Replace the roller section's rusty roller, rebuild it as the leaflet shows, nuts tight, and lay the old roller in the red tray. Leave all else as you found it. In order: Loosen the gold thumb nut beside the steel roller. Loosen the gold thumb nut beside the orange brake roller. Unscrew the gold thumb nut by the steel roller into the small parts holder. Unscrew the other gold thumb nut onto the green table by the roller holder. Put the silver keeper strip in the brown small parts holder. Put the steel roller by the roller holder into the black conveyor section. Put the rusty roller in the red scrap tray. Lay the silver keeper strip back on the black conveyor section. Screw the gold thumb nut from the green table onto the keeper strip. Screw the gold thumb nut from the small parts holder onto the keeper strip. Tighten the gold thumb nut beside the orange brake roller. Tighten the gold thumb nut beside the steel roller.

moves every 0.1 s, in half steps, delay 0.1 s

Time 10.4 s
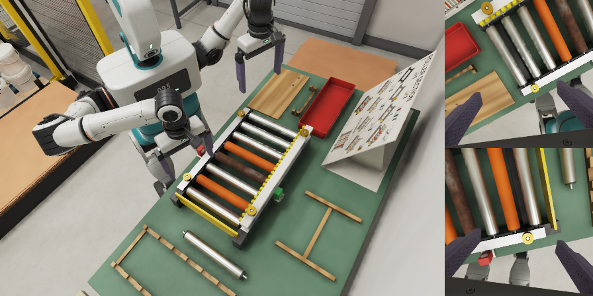C555 R457683364500600500416500446128e384627357 L515657425500600500416500446128e521610498

hold
R500494500 L500494500
R500480500e500482500 L500480500e500482500
R500464500e500464500 L500464500e500464500
R500454500e500456500 L500454500e499456499
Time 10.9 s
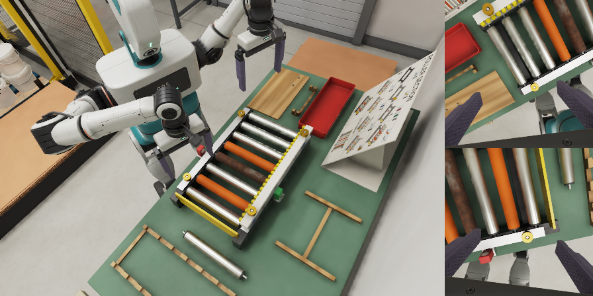C555 R458679364500600500416500446128e384625357 L515654425500600500416500446128e521608498

R500454500e501458501 L500454500e499458499
R500456500e501458501 L500456500e499458499
R500462500e500460500 L500462500e500460500
R500474500e500466497 L500474500e503464503
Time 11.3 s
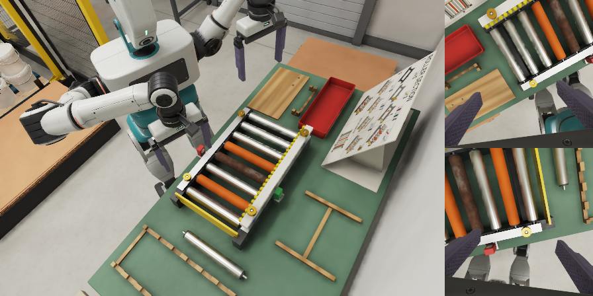C555 R457669364500600500416500446128e384616357 L515644425500600500416500446128e520599497

hold
L500500500
hold
hold
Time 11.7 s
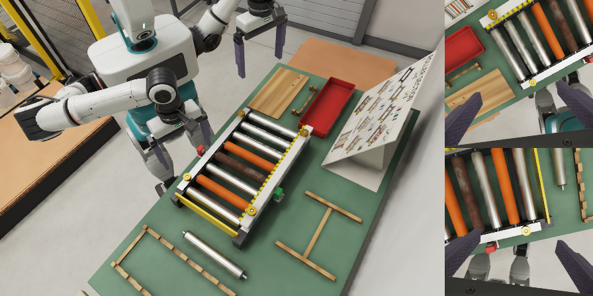C555 R457667364500600500416500446128e384611356 L515642425500600500416500446128e521594498

hold
B500500502
B503500512
B506500528
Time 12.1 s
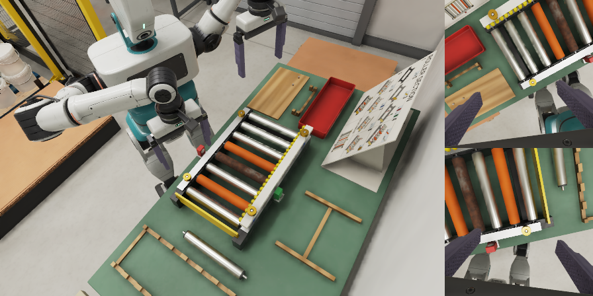C555 R458667364500600500416500445128e384611356 L515642426500600500416500445128e521594498

R503500500 B510500544
R503500503 L503500503 B512501556
B514501563
R501500501 B514501565
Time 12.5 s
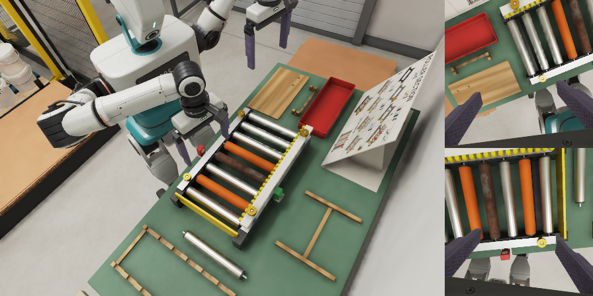C555 R475667369500600500425500434128e400611351 L522641438500600500425500434128e518594508

B514501561
B512500553
B509500540
L499500499 B505500525
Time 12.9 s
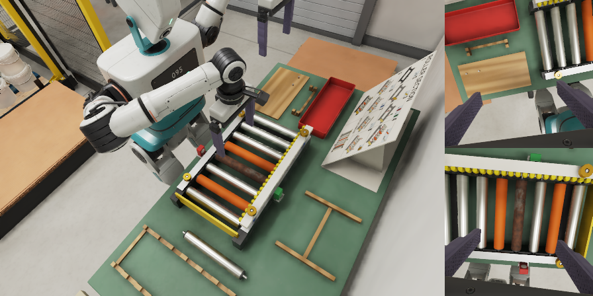C555 R495667377500600500438500422128e425611346 L529642454500600500438500421128e512594523

hold
R499500499 L499500499
hold
R499500499
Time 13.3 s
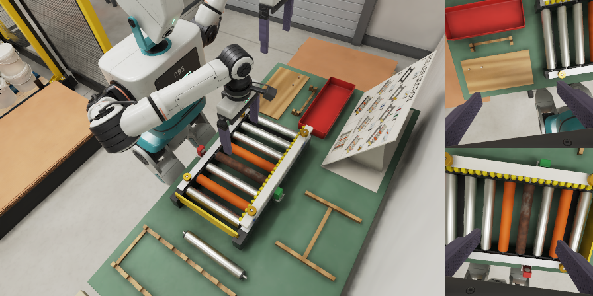C555 R497667378500600500440500420128e431611345 L529642456500600500440500420128e510594526

hold
hold
hold
R491502497500524500460
R483506495500550500460
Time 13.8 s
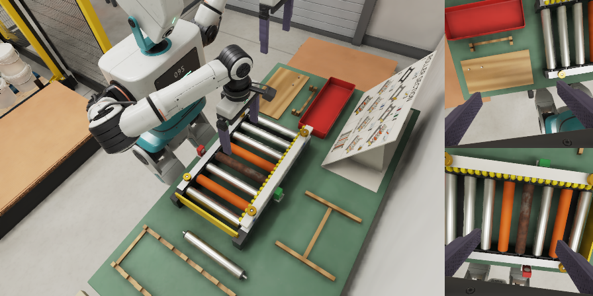C555 R497667378500600500438500421128e431611345 L530642456500600500440500420128e510594526

R476508493500570500460
R472508492500586500500e466480495
R469510492500592500500e463478495
R467510491500592500460e463482495
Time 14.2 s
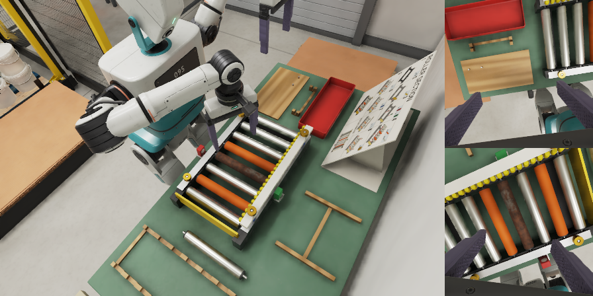C555 R491669377500600500405500468100e425609344 L530642456500600500440500420128e510594526

R467510491500592500460e462482497
R469510492500594500460e463482498
R469508492501594501460e463480501
R469508492501594501477e463480504
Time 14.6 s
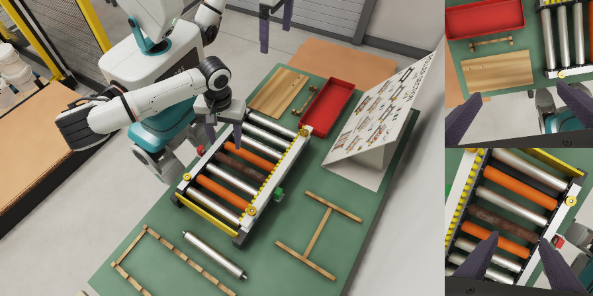C555 R484671375500600500408500539058e417605343 L530642456500600500440500420128e510594526

R467510491500594500500e463480504
R469510489500592500500e462480505
R469510492500592500500e462480508
R469510492500594500500e465482511
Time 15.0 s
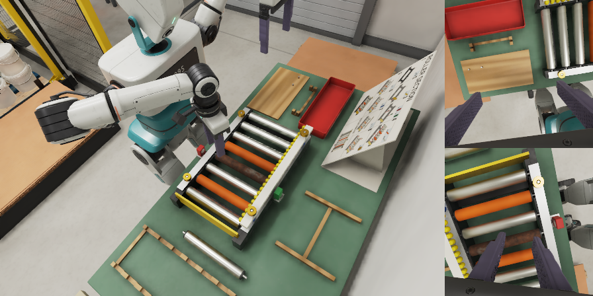C555 R477674373500600500457500590046e409600344 L530642456500600500440500420128e510594526

R469510492500594500500e465486508
R467510491500594500500e467498496
R467510491500594500500e471512484
R469510489500592500500e474518481
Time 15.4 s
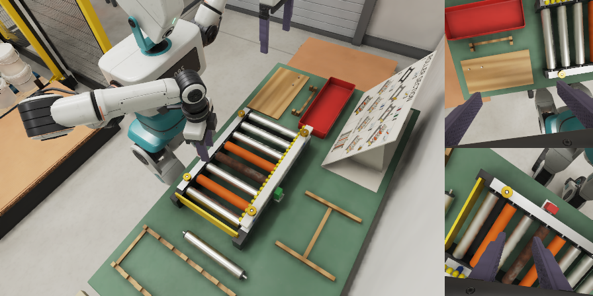C555 R470676371501600500528500596046e401597345 L530642456500600500440500420128e510594526

R469510489499592501500e474516484
R469510492499594501500e474516484
R469510492500594500500e474522481
R467510491500594500500e470518485
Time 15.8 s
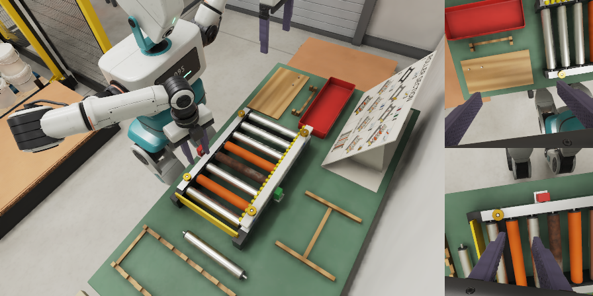C555 R463678369500600500584500554046e395601341 L530642456500600500440500420128e510594526

R467510491500594500500e470518488
R469510492501594501500e474526484
R469512492501594501500e473524485
R469520489499592501500e474524486
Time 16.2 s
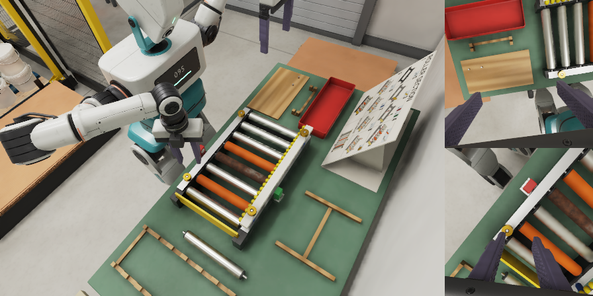C555 R456681367500600500599500485046e388607337 L530642456500600500440500420128e510594526

R472540492499584501500
R477560495500570500500
R486574497500542500500
R496578499
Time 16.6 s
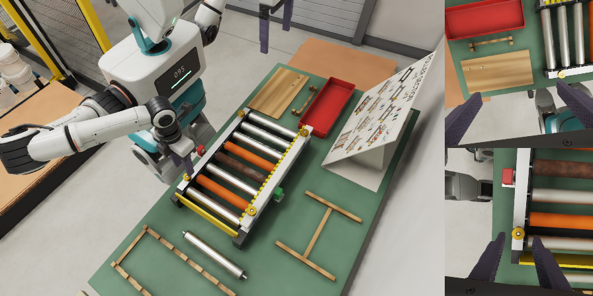C555 R450691365500600500574500433046e383611335 L530642456500600500440500420128e510594526

R500562500
R500542500
R500520500
R500506500
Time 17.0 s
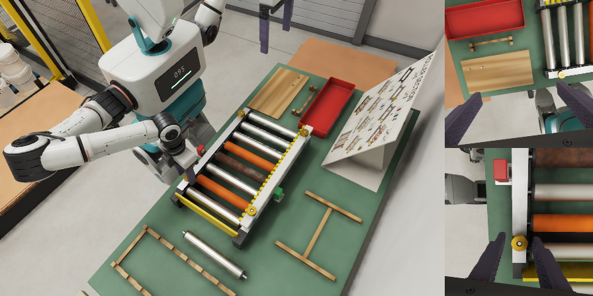C555 R450703365500600500573500431046e386615332 L530642456500600500440500420128e510594526

R500500500
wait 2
L501500501
L502498504497498500500
L503494511497494500500
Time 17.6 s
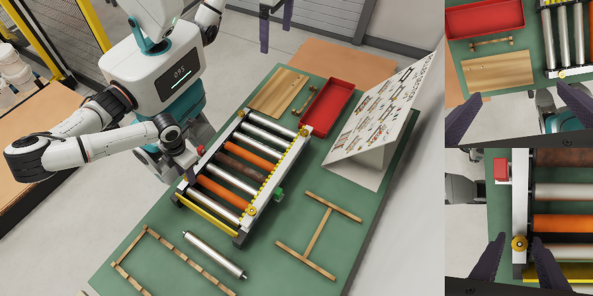C555 R450704365500600500573500431046e386616332 L530642456500600500440500420128e510594526

L503492517494492500500
L505492521492490500500e489508529
L508490527492488500500e484508534
L506488531489488500500e485514539
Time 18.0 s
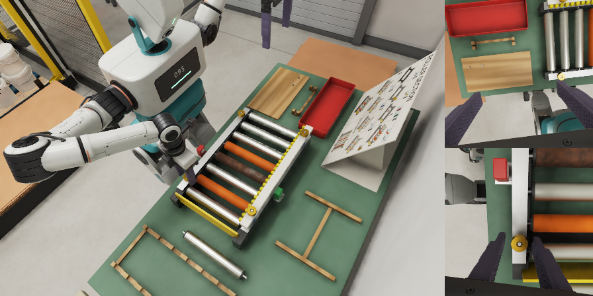C555 R450703365500600500573500431046e386616332 L531640460500600495446495416128e508596530

L505488532487486502500e485522544
L505490535486484503500e485528547
L504490537483484503500e487532551
L502492538482486505500e487538554
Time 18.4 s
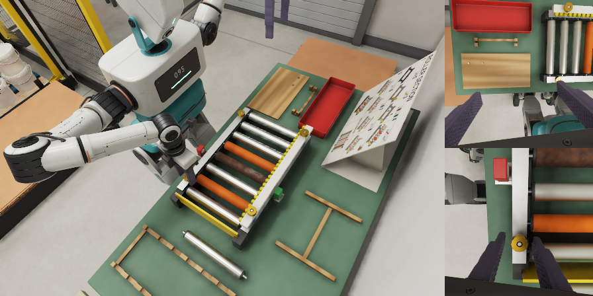C555 R450703365500600500573500431046e386616332 L532637468500599484456485411128e505601540

L499496538480486506500e487546551
L498500534479486508500e490554548
L495502528478488509500e495558545
L493504524478490512500e499562541
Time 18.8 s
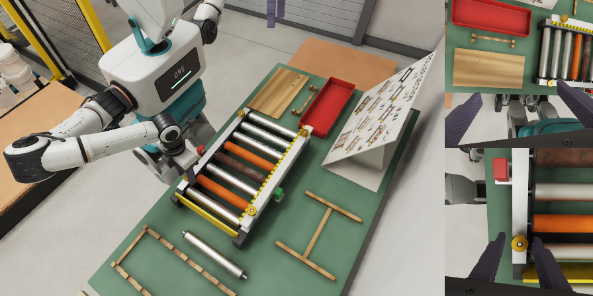C555 R450703365500600500573500431046e386616332 L532637476498594467467468411128e502611552

L493510519478494512500e506568534
L493516510478498512500e512572525
L494520500479502513500e517574517
L496526493482506513500e524572507
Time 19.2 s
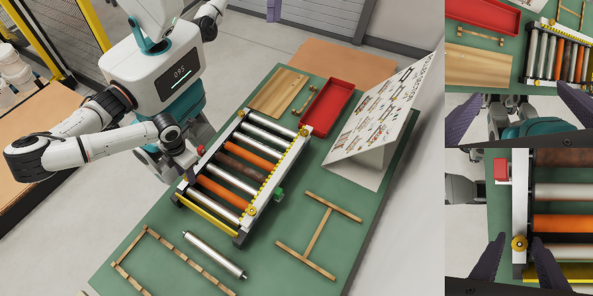C555 R450704365500600500573500431046e386615332 L530639479491586450474449418128e504627560

L497534483485510510500e531570496
L495538470486516509500e539568488
L492542459490520507500e543558475
L488542452493524504500e546552466
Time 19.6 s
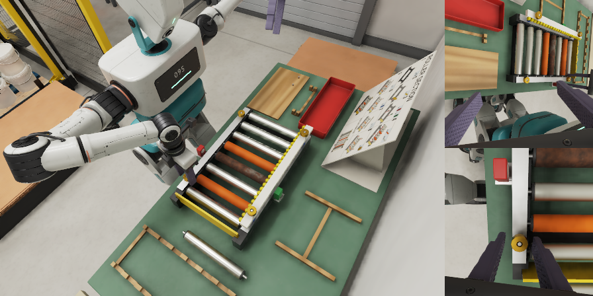C555 R450703365500600500573500431046e386616332 L529647474479578441471437428128e511644559

Re500498500 L483542445496528502500e551544455
L476538438500530497500e557532446
L469532434503532494500e558518436
L466530434505532491500e552506437
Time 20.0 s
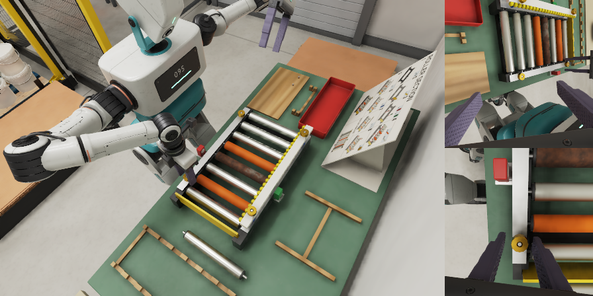C555 R450703365500600500573500431046e386615332 L525656461466577446456436437128e523654549

L462526439507532487500e547494437
L461524443507532484500e541482437
Re500500500 L461524449508532483500e535474437
L462524456512530481500e530466434
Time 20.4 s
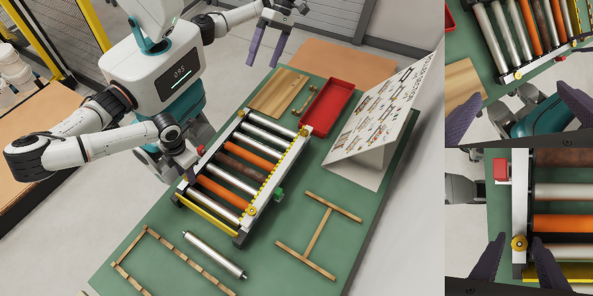C555 R450703365500600500573500431046e386615332 L516661447462584460435446447128e534653534

L465522464512526479500e524460434
L470522471514526477500e517456444
L475522476514524477500e512454450
L481520482514520477500e506452453
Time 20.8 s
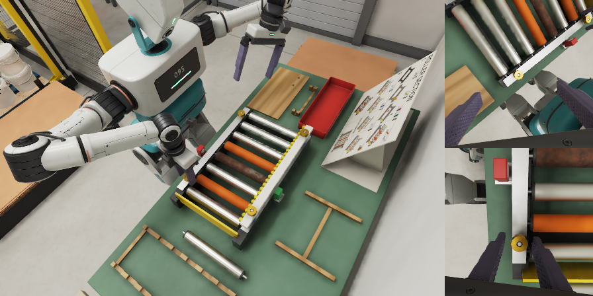C555 R450703365500600500573500431046e386615332 L509667440471593478417464458128e539644520

L486518486511518477500e501452462
L490516490512516479500e498454465
L496516496511512480500e495460468
L500514497509510481500e494464475
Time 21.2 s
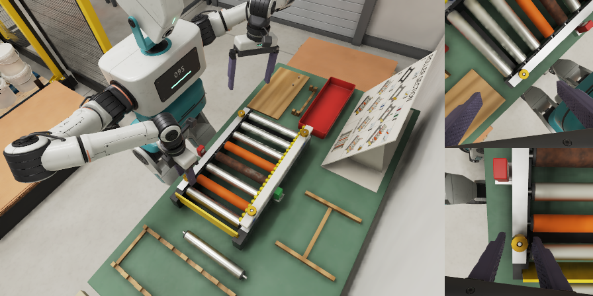C555 R450704365500600500573500431046e386615332 L506671437485599491407483467128e540633510

L500510500510508484500e492466476
L501506499508506486500e492470479
L503506500505506489500
L501504501504504493500e494484492
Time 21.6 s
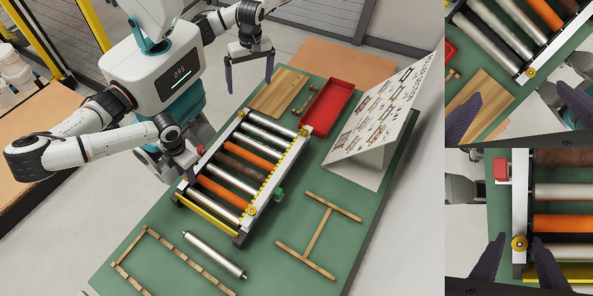C555 R450703365500600500573500431046e386615332 L506673437497600498404497472128e538626505

L501502501503502497500
L500500500501502499500
hold
hold
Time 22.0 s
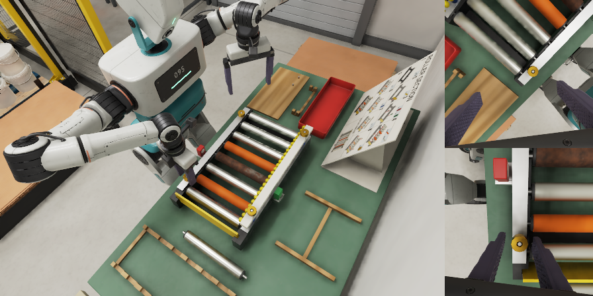C555 R450703365500600500573500431046e386616332 L506673437500600500403500474128e538623503

L491510495500520500460
L480522489500544500460
L471534484500564500460e508516472
L467546482500574500500e508520466
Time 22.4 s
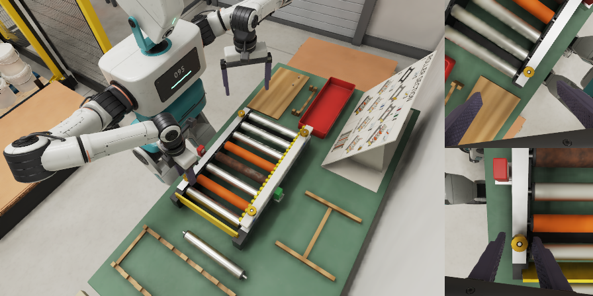C555 R450703365500600500573500431046e386616332 L503677435500600500400500497126e538625501

L471566484500564500460e512532470
L480580489499546501460
L489582495499524501460
L496574499499506499460
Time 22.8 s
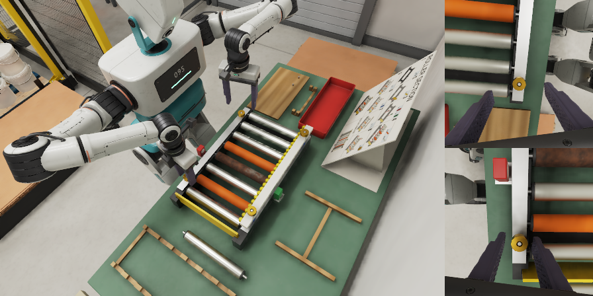C555 R450703365500600500573500431046e386615332 L498692432500600500408500539075e541632494

L500556500499500499500
L500538500
L500518500
hold
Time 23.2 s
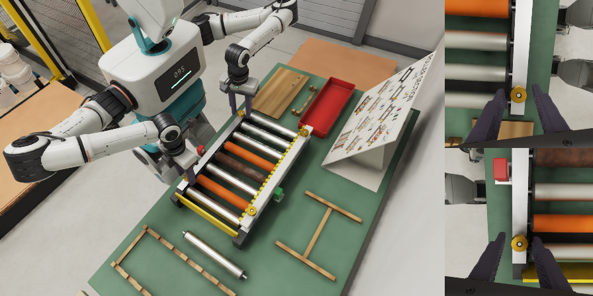C555 R450703365500600500573500431046e386615332 L498703432500600500408500540046e542639493

hold
R500500500500500500460 L501500499500500500460
R500500500500500500460 L501500499500500500460
R500500500500500500460 L500500500500500500460
hold
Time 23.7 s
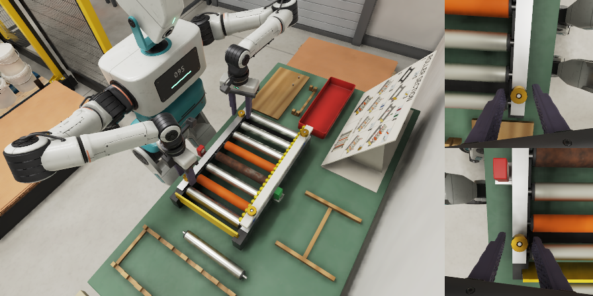C555 R450703365500600500573500431046e386615332 L498704432500600500408500540046e542639493

L500500500500500500471
hold
hold
R499500501501500501473
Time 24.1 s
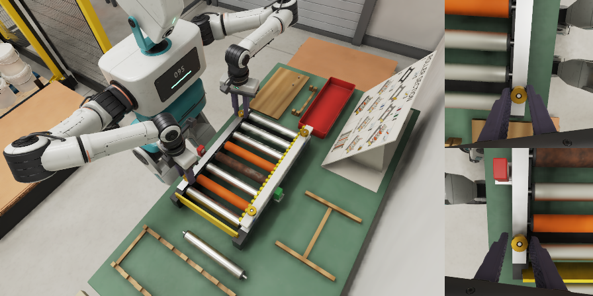C555 R450703365500600500573500431027e386615332 L498704432500600500408500540026e542639493

R499500501501492501500 L500500500500492500500
R499500501500454500500 L500500500500454500500e499490501
R499500501500412500500e497528486 L500500500500412500500
R500500500500394500500 L500500500500394500500
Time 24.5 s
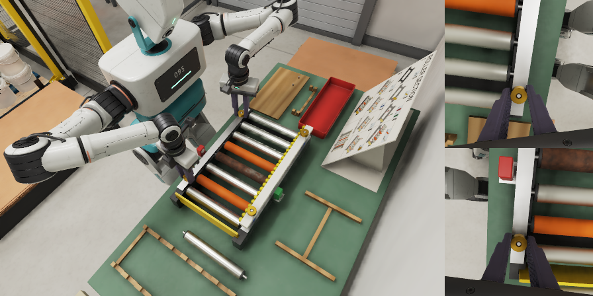C555 R450703365500600500582500443026e386616331 L498704432500600500403500526026e542638493

R500500500500392500500 L500500500500392500500
R500500500500392500500 L500500500500392500500e497482503
R500500500500390500500 L500500500500392500500
R500500500500390500500 L500500500500392500500
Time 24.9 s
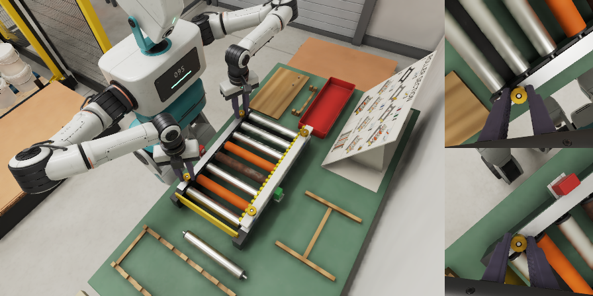C555 R450703365500600500598500521026e385622329 L498704432500600500416500446026e541635493

R500500500500392500500e503510497 L500500500500392500500e496482504
R500500500499392501500 L500500500500392500500
R500500500499392501500 L500500500500392500500
R500500500500392500500e503510497 L500500500500392500500e494482503
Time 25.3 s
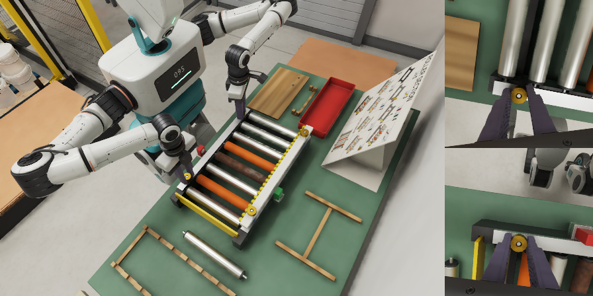C555 R450703365500600500549500587026e385625328 L498703432500600500483500402026e540632494

R500500500500390500500 L500500500500392500500
R501500501500390500500 L500500500500392500500
R501500501499392501500e504506498 L500500500500392500500e494480503
R501500501499392501500 L500500500500392500500
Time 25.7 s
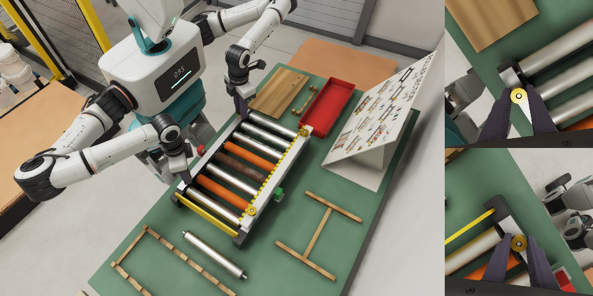C555 R450703365500600500468500595026e385628327 L498703432500600500561500421026e539628494

R501500501500392500500 L500500500500390500500
R501500501500390500500e500508497 L500500500500390500500e493478502
R501500501500390500500 L500500500500392500500
R501500501501392501500 L500500500500392500500
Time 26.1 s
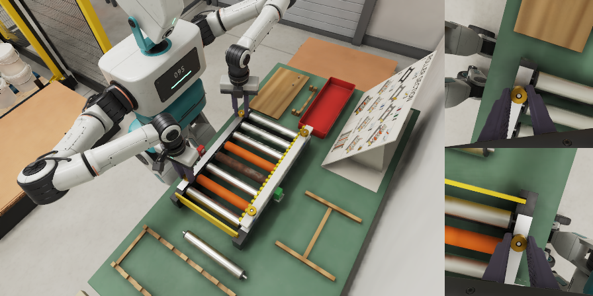C555 R450703365500600500408500540026e386630326 L498703432500600500600500493026e538623495

R500500503501392501500e501506499 L500500500500392500500e490476499
R500500503500392500500 L500500500500392500500
R500500503500390500500 L500500500500392500500
R500500503501390501500e501506499 L500500500500392500500
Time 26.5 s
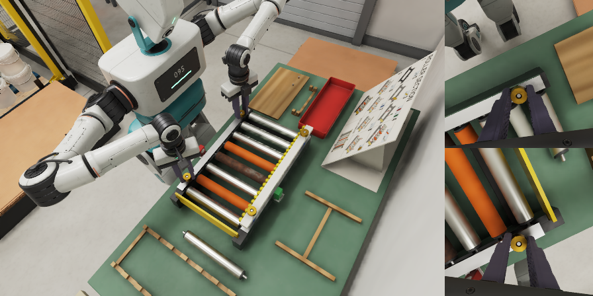C555 R450703365500600500409500459026e386631325 L498703432500600500572500569026e536619495

R499500501501392501500 L500500500500392500500e484472499
R499500501500392500500 L500500500500392500500
R499500501500390500500 L500500500500392500500
R499500501499390501500e504504498 L500500500500392500500
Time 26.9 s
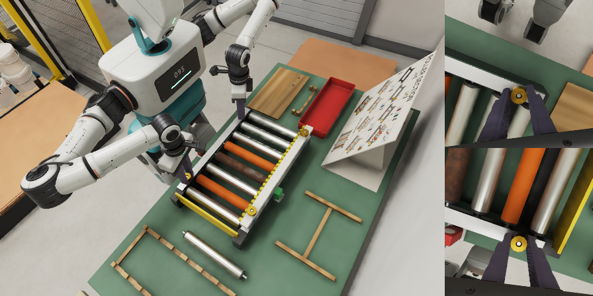C555 R450703365500600500470500405026e386633325 L498703432500600500498500600026e533613495

R499500501499400501500 L500500500500400500500
R500500500500438500500 L500500500500438500500
hold
L500500500500496500500
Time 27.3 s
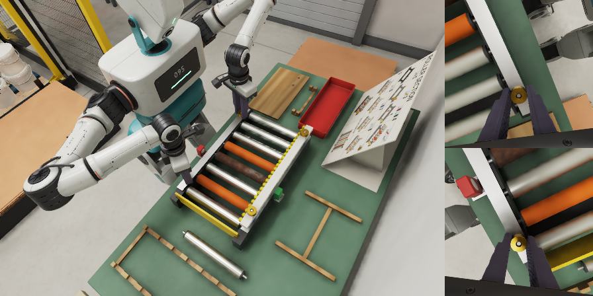C555 R450703365500600500537500407026e386635325 L498703432500600500435500576026e530609495

R500500500500500500500
hold
R500500500500500500510 L500500500500502500510
R500500500500500500509 L500500500500502500508
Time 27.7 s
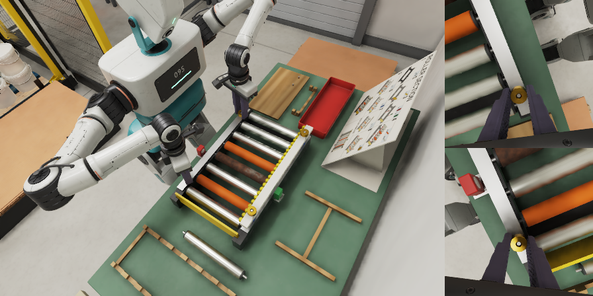C555 R450703365500600500538500408026e386635325 L498703432500600500434500575026e530609494

hold
hold
hold
hold
